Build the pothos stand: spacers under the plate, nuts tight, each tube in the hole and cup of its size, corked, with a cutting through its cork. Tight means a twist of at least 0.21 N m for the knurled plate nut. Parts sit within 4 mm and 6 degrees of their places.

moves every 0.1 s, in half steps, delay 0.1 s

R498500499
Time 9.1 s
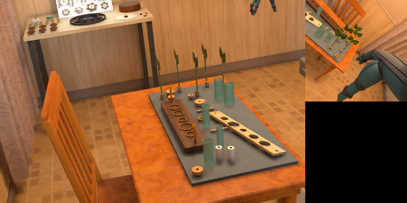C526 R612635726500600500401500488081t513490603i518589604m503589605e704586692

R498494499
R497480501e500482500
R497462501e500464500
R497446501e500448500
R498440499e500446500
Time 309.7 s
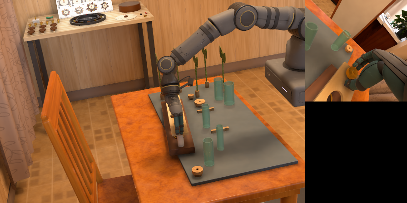C526 R502686573500600500506500400036t513515604i518564605m504565605e566608620

Ri500501500
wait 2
Rt500504500i500495500m500495500
hold
Rt500505500i500495500m500495500
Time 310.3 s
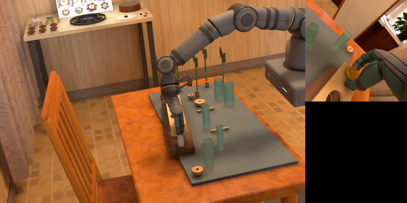C526 R502686573500600500508500400035t513515604i518563605m504563605e566608620

Rt500504500i500495500m500495500
Rt500504500i500495500m500495500
Rt500504500i500500499m500495500
Rt500505500i500501500m500495500
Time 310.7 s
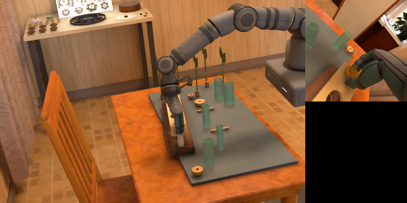C526 R502686573500600500508500400025t513519605i518558606m504557605e566608620

Rt500505500m499500500
Rt500501500m500499500
Rt500505499i500497499m500497499
Rt500508497i500494498m500495498
Rt501511497i500493498
hold
Rt500509498i499495499
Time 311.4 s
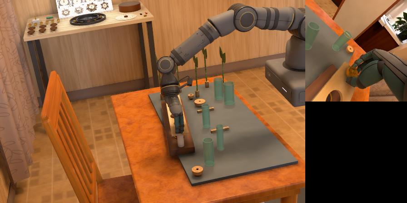C526 R502686573500600500508500400020t513523604i518558605m503554605e566608620

R500500502500502500500t500507498i499496499m501497499
R500500502500506500500
R500500502500514500500
R500498502500524500500
R500498502500534500500t501509498i500495499m500496499
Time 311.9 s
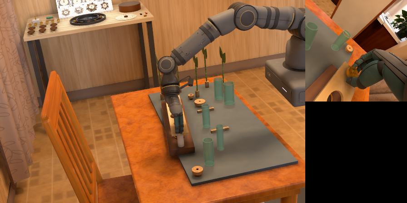C526 R502686573500600500503500400021t512523604i517558605m504554605e566607620

R500498502500542500500
R500498500498548500500
R502498502500552500500
R502498502500552500500t503509498
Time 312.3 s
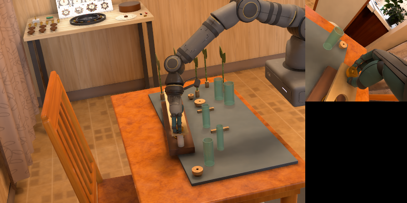C526 R502686573500600500478500402019t511523604i518557605m503553605e569600620

R502498500500552500500t504510498i500495499
R500498500500552500500t506510498
R502500502500552500500m500496498e524474479
R502500502500552500500t508510498
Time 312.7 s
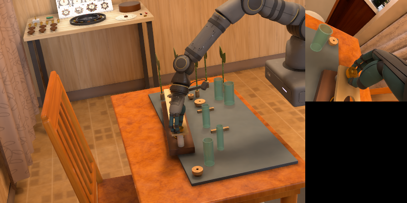C526 R502686573500600500449500414019t508524604i519557605m503554605e572594619

R504500499500552500500
R504500497500550500500t508508498i499493499m500499500
R503500495500550500500
R505500495500550500500t510508498
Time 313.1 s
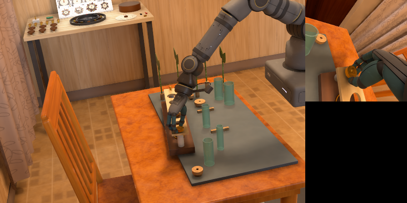C526 R502686574500600500425500433015t508526603i518557605m503551604e577590615

R507500494500552500500
R507500494500552500500
R507500494500552498500
R507500493500552498500t507507499i499495499m500499500
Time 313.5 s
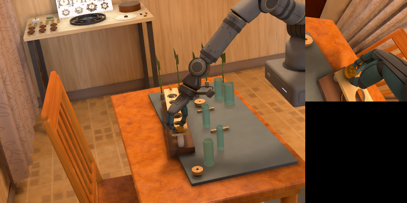C526 R502686575500600500409499459014t507527603i518556605m503551604e582589606

R506500491500552500500t506508499i499493499m500497500
R504498489502552500500
R502500491502552500500
R502500491502550500500t508507499i500493498m500497500
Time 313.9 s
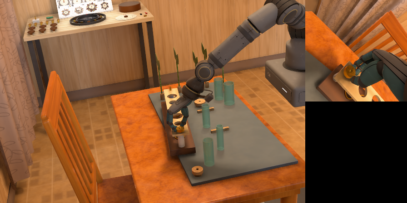C526 R502686575500600499401500489008t505530603i518554605m503548604e592595590

R502500491500550502500
R502500491500550502500
R502500491500552502500t509507498i499493498m500498499
R502500491502552500500
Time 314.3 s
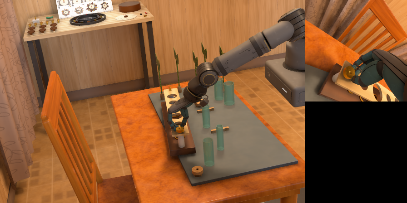C526 R502686574500600499402500519005t504532602i518553605m503546604e600608580

R502498491500552500500
R500498492500552500500
R501498494500552500500t507504500
R499498496502552500500
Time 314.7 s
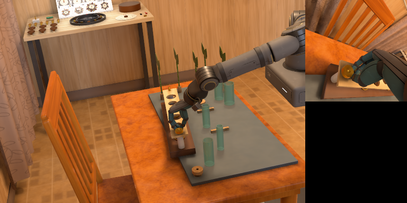C526 R503686574499600499413500549000t508535601i517551604m503545604e602619576

R501498496502550500500
R502498498502548500500t505503499i500495499
R501500496500544500500i500495499m500498500
R502500498500536500500t505503499
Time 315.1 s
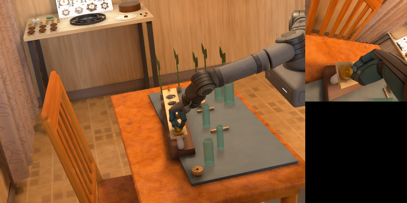C526 R503686574499600500431499573000t509536602i517549604m503545604e598625578

R500500498500524500500
R500500498500514500500t504503500
hold
Ri500497499
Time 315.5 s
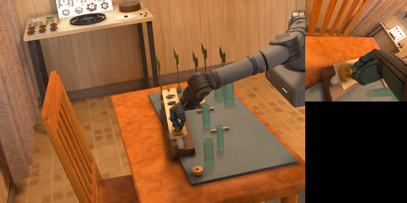C526 R503686574499600500443499582000t510538602i517547604m503545604e593627580

R500500498500500498500t503503499m501497499
hold
Ri500497499
Rt503503499m500497499
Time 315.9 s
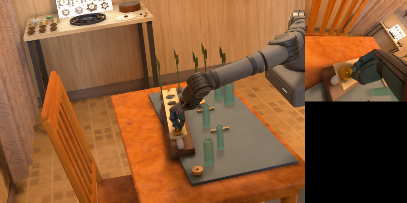C526 R503686574499600500443500582000t510538602i518547604m504545605e593627581

Rt503502499m500498499
Rt503497501i499500500m500501500
Rt502492502i500503501m500505500
Rt502491503i500504502m500506501
Rt503487503i501506501m500507501
Rt504486502
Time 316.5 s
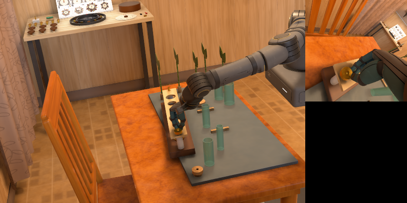C526 R502686574499600500443500582003t509534603i517550605m504550605e593627581

Rt505485503
Rt506485503i500501500
Rt507482503i500503500m500504500
Rt507481502
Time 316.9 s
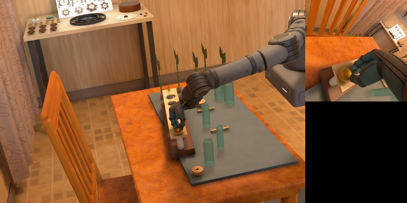C526 R502686575499600500443500582011t510530603i518554605m504553606e592627581

Rt507480502
Rt507480502
R504502491t507477501i500504500m500504500
R504500491t507476501
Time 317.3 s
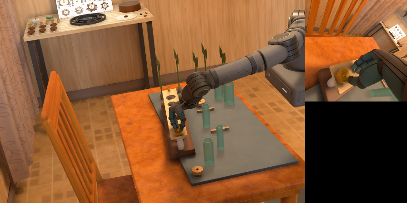C526 R502686575499600500443500583019t512525604i518556605m504557606e592627581

Rt506477500
R504500491t505480500
Rt504479498i500505500m500504499
hold
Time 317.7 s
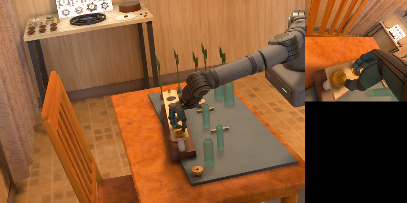C526 R502686575499600500443500582033t515514604i518560605m504561606e593627581

R504500491t504477497i500508500m500508500
Rt504482497i500506500
Rt498505501
Rt496514502
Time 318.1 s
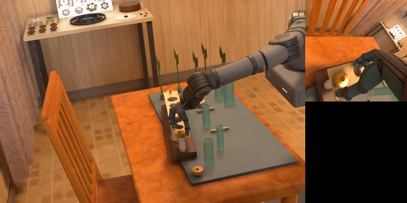C526 R503686573499600500443500582064t519492602i518568605m504568605e593627581

Rt496515502
Rt499511501
Rt499508500
Rt499507500
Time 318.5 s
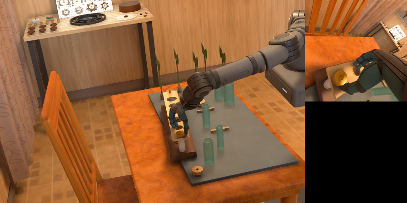C526 R503686573500600500443500582050t514507604i518569605m504569605e593627581

Rt499505500
Rt499503500
hold
Rt501500500
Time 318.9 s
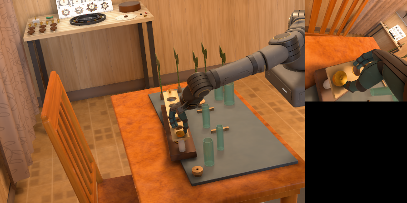C526 R503686573500600500443500582044t512512604i518569605m504569605e593627581

R500496502
R501494504t501499500
R501490504t501498500
R501488504
